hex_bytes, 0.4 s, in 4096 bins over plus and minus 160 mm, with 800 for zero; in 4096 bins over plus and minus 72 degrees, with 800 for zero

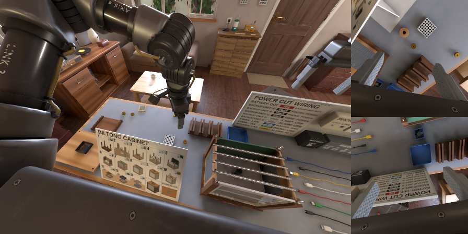R 449 222 310, 0 100 0, -98 0 21, 110. L 7 371 311, 0 100 1, -26 -1 97, 84. Base. Head 12 50. Camera 1456, 0 76 64, 100 0 0

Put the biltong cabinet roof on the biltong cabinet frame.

7FD7FE8048008008000009FEA1992080880289D3C7801800800800800
